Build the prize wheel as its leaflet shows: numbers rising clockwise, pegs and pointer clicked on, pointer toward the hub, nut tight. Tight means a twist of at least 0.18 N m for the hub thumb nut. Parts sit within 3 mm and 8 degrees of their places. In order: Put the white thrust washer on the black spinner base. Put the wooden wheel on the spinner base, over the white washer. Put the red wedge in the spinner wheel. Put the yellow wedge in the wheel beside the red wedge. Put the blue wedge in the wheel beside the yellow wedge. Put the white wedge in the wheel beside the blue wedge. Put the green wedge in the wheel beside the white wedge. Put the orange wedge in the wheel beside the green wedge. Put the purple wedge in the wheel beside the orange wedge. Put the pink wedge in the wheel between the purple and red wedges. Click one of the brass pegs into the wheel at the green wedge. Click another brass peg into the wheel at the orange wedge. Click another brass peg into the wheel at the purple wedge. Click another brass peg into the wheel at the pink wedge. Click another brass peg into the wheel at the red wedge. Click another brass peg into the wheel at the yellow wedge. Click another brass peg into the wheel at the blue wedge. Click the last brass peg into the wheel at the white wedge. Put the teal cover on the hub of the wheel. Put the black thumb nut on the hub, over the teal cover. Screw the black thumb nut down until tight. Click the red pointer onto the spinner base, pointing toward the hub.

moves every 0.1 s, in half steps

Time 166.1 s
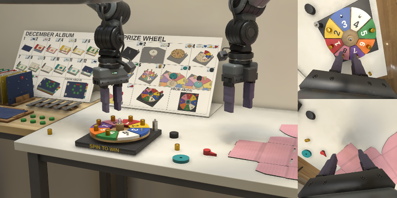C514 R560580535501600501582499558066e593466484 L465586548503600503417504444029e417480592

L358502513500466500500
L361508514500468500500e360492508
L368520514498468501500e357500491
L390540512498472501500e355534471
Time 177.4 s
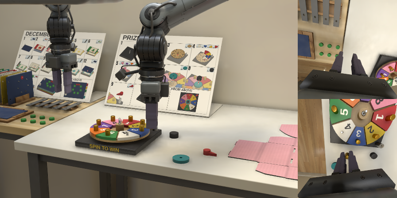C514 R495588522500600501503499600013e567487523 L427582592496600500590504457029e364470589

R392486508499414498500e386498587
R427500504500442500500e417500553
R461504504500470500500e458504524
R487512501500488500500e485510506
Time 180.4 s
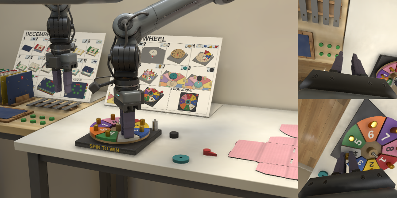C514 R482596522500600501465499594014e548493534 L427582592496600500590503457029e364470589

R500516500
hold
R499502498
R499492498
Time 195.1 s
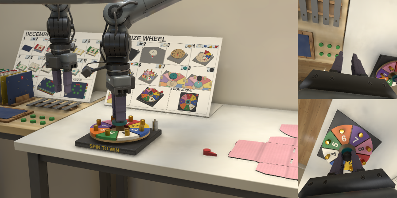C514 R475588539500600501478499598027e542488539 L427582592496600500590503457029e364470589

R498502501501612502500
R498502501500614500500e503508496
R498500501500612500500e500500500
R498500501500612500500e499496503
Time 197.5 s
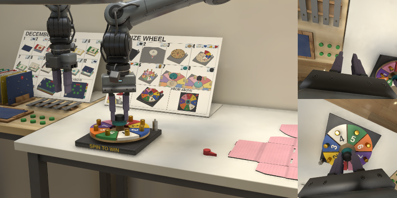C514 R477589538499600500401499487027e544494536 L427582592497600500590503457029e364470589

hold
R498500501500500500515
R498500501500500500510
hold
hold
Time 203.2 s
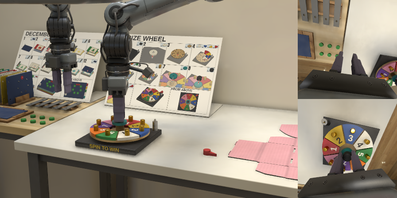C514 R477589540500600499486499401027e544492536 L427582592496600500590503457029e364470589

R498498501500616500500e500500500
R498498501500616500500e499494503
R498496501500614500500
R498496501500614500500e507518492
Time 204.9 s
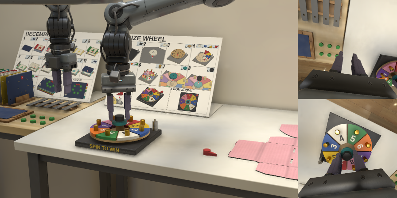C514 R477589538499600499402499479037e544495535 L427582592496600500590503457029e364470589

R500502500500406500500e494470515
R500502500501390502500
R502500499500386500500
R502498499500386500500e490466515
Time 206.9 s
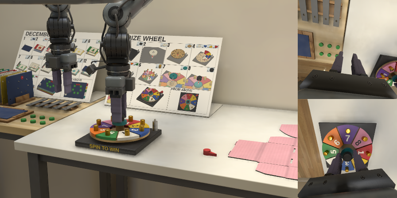C514 R475589539500600501511499599037e531470545 L427582592496600500590503457029e364470589

R500498500500386500500e510508497
R500500500500386500500e504500500
R501502502500384500495e500500500
R500500500500384500500
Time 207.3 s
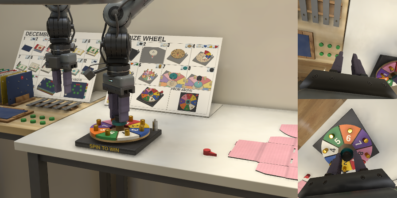C514 R475589538499600501430499571037e532471545 L427582592496600500590503457029e364470589

R502500499500394500463e482476505
R500500500500434500500
R500500500
hold
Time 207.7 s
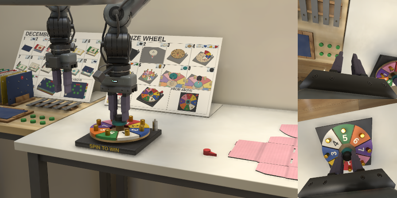C514 R476589538499600500407499538027e529467546 L427582592496600500590503457029e363470589

R500500500500508500500
R500500500500550500500
R500500500500594500500
R500500500500610500500
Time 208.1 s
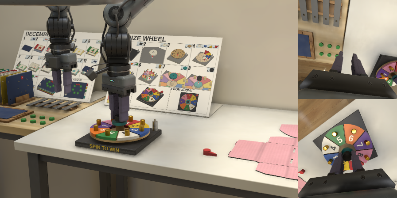C514 R475589538499600501436499577027e532471545 L427582592496600500590503457029e363470589

R500500500500614500500
R498500501500616500500
R498500501500614500500
R498500501500614500500
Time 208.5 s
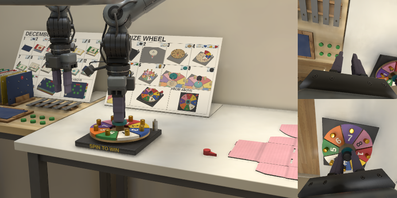C514 R475589539501600501518499598027e538479542 L427582592496600500590503457029e363470589

R498500501500616500500
R498500501501616502500
R498500501501614502500
R498500501500614500500
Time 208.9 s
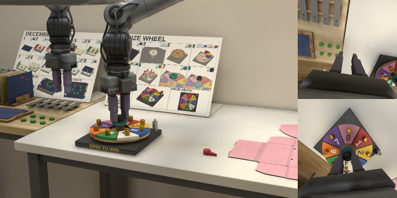C514 R475589540501600501588499548027e542487539 L427582592496600500590503457029e363470589

R498500501500614500500
R498500501500616500500e507514492
R498500501500616500500e500498500
R500500500500614500500e500498500
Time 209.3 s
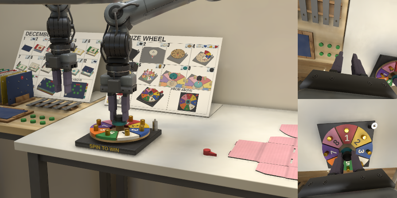C514 R476589541501600499593499462027e543491537 L427582592496600500590503457029e364470589

R500500500500614500500e500498500
R500500500500616500500e501504497
R500500500500616500500e500500500
R500500500500614500500e500502500
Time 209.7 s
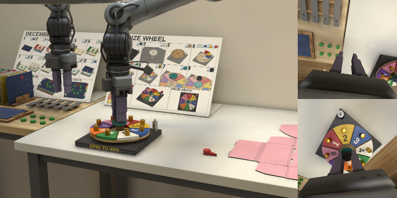C514 R477589540500600499529499404027e544491537 L427582592496600500590503457029e364470589

R500500500500614500500e499496503
R500500500500616500500e500500500
R500500500500616500500e498498501
R500500500500614500500
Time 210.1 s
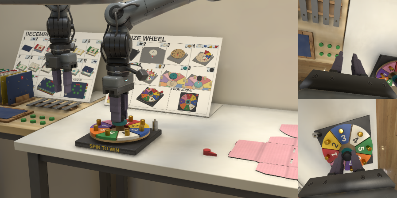C514 R477589539499600499444499417027e544491537 L427582592496600500590503457029e363470589

R500500500500614500500e497502499
R500500500500616500500e498498501
R500500500500608500500
R500500500500566500500
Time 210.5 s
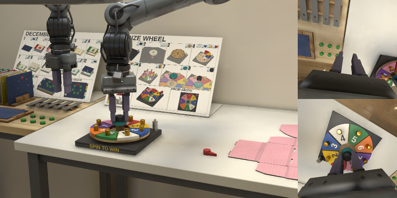C514 R477589538499600500401499483027e544493536 L427582592496600500590503457029e364470589

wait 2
R500500500500500500500
R500500500500500500514
R500500500500500500510
hold
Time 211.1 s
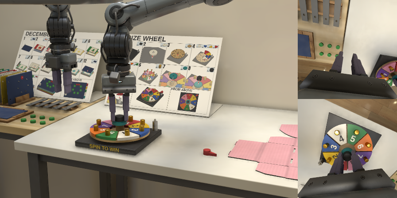C514 R477589538499600500401499487027e544494535 L427582592496600500590503457029e364470589

hold
R500500500500492500500
R500500500500450500500
R500500500500408500500e490470515
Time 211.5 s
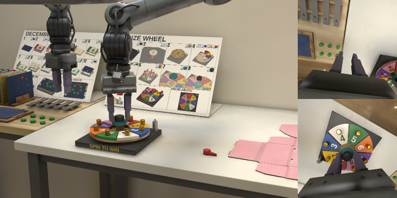C514 R477589538499600500404499470037e544493536 L427582592496600500590503457029e364470589

R500498500500390500500
R500498500500386500500
R499500498500384500500e484466516
R500500500500384500500
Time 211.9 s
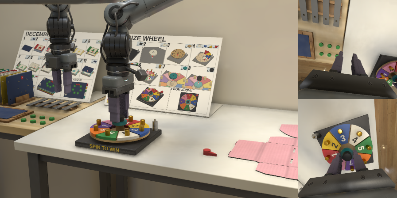C514 R477589539500600499461499408037e541486539 L427582592496600500590503457029e364470589

R501500502500386500500
R500500500500386500500e483464514
R500500500500384500500
R500500500500384500500e476462514
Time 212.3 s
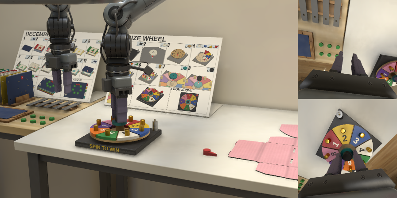C514 R477589540500600499547499412037e537478542 L427582592496600500590503457029e364470589

R500500500500386500500
R500498500500386500500
R500498500500386500500e485478506
R500500500500386500500e490488503
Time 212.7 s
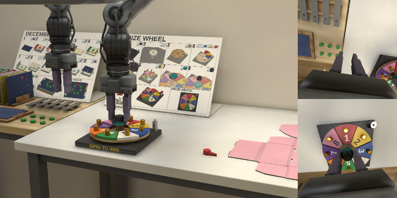C514 R476589541501600500598499480037e532471545 L427582592496600500590503457029e364470589

R500500500500384500500e498496501
R500500500500384500500e498496501
R500500500500386500500e500500500
R500500500500386500500e508508498
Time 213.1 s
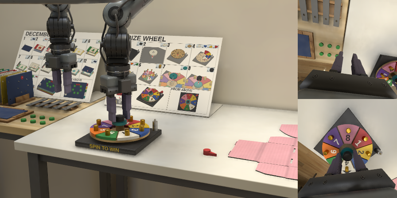C514 R475589540501600501577499563037e531470545 L427582592496600500590503457029e364470589

R500500500500386500500e504500500
R500500500500386500500e498496501
R500500500500384500500e500500500
R500500500500384500500e500500500
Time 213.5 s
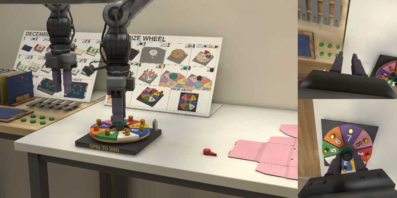C514 R475589539500600501500499600037e532471545 L427582592496600500590503457029e364470589

R500500500500386500500e506504499
R500500500500386500495
R499500498500386500500
R500500500500394500463
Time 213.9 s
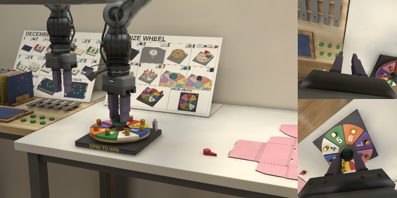C514 R475589538499600501423499563037e529468546 L427582592496600500590503457029e364470589

R500500500500434500500
R500500500500476500500
hold
R500500500498510501500
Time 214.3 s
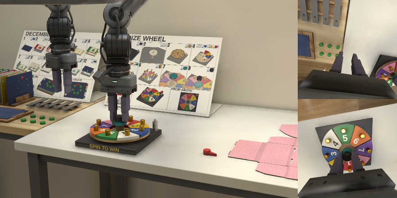C514 R476589538499600501407499537027e527465546 L427582592496600500590503457029e364470589

R498500501498550501500
R498500501500592500500
R498500501500612500500
R498500501500616500500
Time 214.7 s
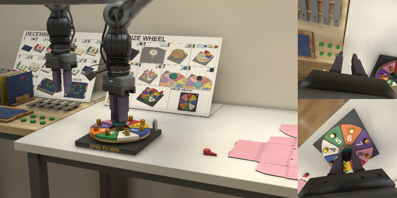C514 R475589538499600501444499583027e532471545 L427582592496600500590503457029e363470589

R498500501500616500500
R498500501500614500500
R500500500500614500500
R499500498500616500500
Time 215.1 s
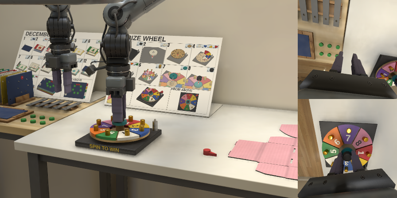C514 R475589540500600501529499596027e538480542 L427582592496600500590503457029e363470589

R497500499500614500500
R498500501500614500500
R498500501501616502500e517528486
R498500501501614502500
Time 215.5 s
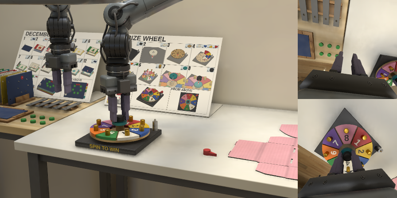C514 R475589541501600501593499538027e542487539 L427582592496600500590503457029e364470589

R498500501500614500500
R498500501500616500500e508524489
R498500501500616500500e503508496
R500500500500614500500e502500499
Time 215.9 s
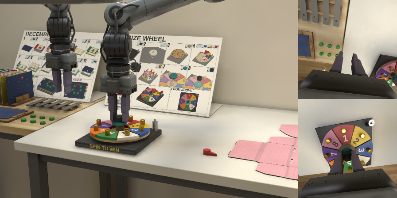C514 R477589541501600500588499452027e543492536 L427582592496600500590503457029e364470589

R500500500500614500500e501496502
R500500500500616500500e501496502
R500500500500614500500e500500500
R500500500500614500500e503508496
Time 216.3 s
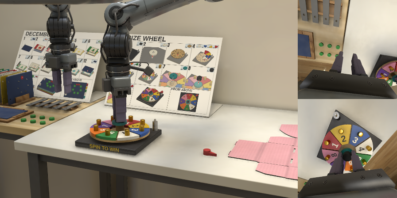C514 R477589540500600499519499402027e543492536 L427582592496600500590503457029e364470589

R500500500500616500500e500500500
R500500500500616500500e502500499
R500500500500614500500e498496501
R498500501500614500500e499504498
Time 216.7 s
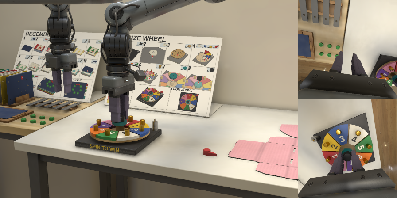C514 R477589539499600499436499423027e544492536 L427582592496600500590503457029e364470589

R500500500500616500500
R500500500500608500500e505516493
R500500500500566500500
R500500500500522500500
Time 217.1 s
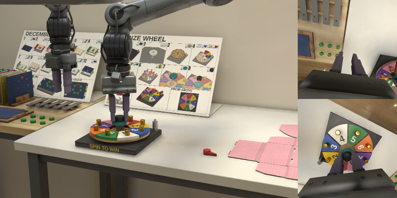C514 R477589538499600499401499485027e545495535 L427582592496600500590503457029e363470589

hold
hold
R500500500500500500515
R500500500500500500510
hold
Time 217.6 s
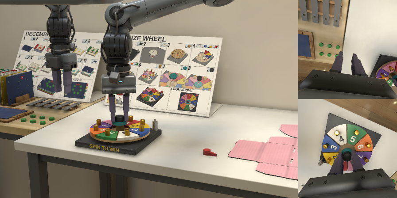C514 R477589538499600499401499487034e545495535 L427582592496600500590503457029e363470589

hold
R500500500500494500500
R500500500500468500500
R498500501500436500500e492478511
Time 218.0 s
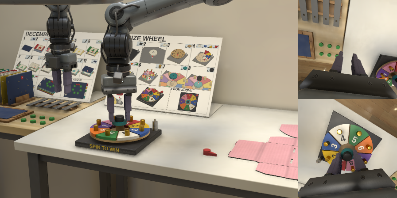C514 R477589538499600499405499470037e544494535 L427582592496600500590503457029e363470589

R498500501500410500500
R500500500500394500500
R500500500500388500500e486466517
R500498500500386500500
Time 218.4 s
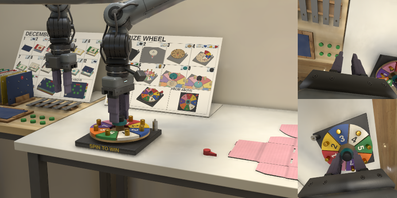C514 R477589539500600499456499410037e542488539 L427582592496600500590503457029e364470589

R500498500500386500500
R499500498500386500500e481464515
R500500500500386500500
R500500500500386500500
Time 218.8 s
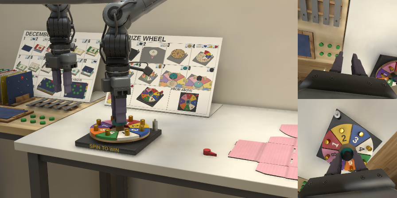C514 R477589540501600499542499409037e538480542 L427582592496600500590503457029e364470589

R500500500500386500500e477464513
R500500500500384500500
R501500502500386500500
R501500502500386500500e491482505
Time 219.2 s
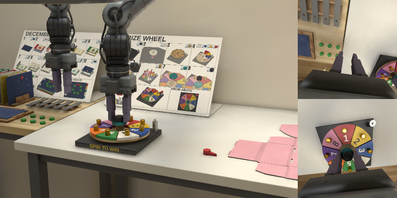C514 R476589541501600500597499475037e532472545 L427582592496600500590503457029e364470589

R500500500498386501500e498494501
R500500500498386501500e500498500
R501500502500386500500e500500500
R500500500500386500500e497494502
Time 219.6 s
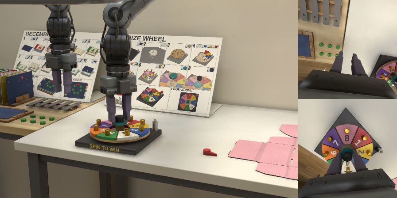C514 R475590540501600500581499559037e532472545 L427582592496600500590503457029e364470589

R500498500501386502500e502498499
R500498500501386502500e502498499
R500500500500386500500e496500500
R498500501500384500500e502504499
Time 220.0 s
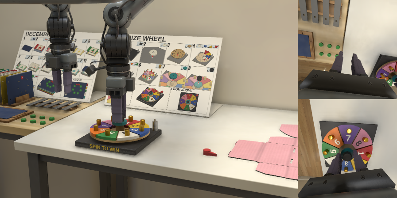C514 R475589539500600501506499600037e531471545 L427582592496600500590503457029e364470589

R500500500500386500500e500500500
R502500499500386500495e500500500
R500500500500386500500
R500500500500394500463
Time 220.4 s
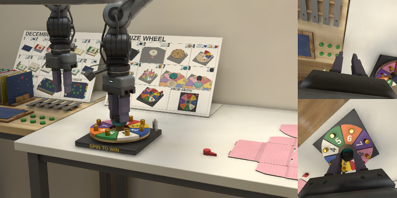C514 R475589538499600501427499569037e531470545 L427582592496600500590503457029e363470589

R500500500500434500500
R499500498500478500500
hold
R498500501500506500500
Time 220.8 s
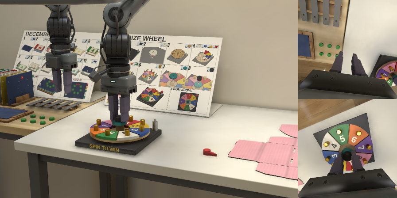C514 R476589538499600500416499554027e528467546 L427582592496600500590503457029e364470589

R498500501500532500500
R498500501500564500500
R497500499500590500500
R497500499500606500500
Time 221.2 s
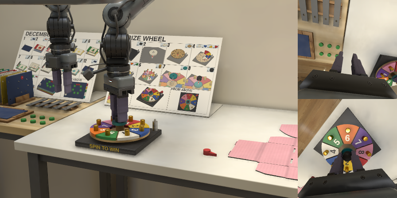C514 R475589539500600501455499589027e532471545 L427582592496600500590503457029e364470589

R497500499501614502500
R497500499501614502500
R497500499501614502500
R497500499501616502500
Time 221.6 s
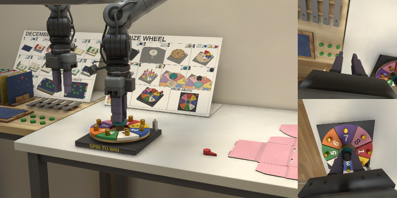C514 R475589540501600501540499591027e538480542 L427582592497600500590503457029e363470589

R498500501500614500500
R498500501500614500500
R498500501500616500500
R498500501501614502500e512532484
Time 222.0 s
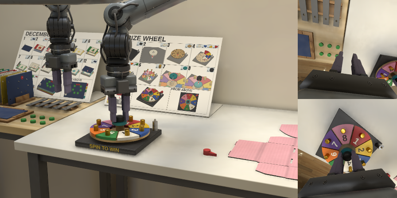C514 R476589541501600500596499527027e542488538 L427582592496600500590503457029e363470589

R498500501501614502500
R498500501500614500500e506522490
R498500501500614500500e499504498
R497500499500616500500e500500500
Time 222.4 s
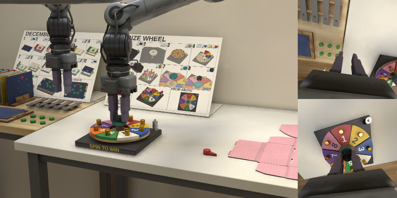C514 R477589541501600500583499444027e543492536 L427582592496600500590503457029e364470589

R497500499500616500500e499496503
R496500497500616500500e503500501
R497500499500616500500e503498501
R500500500500616500500e498500501
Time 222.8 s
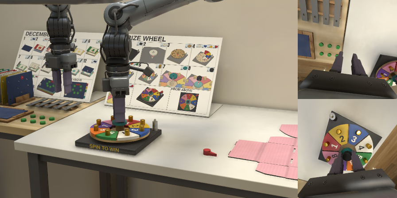C514 R477589540500600499509499400028e543492537 L427582592496600500590503457029e364470589

R500500500500616500500e500500500
R500500500500608500500e503506496
R500500500500568500500
hold
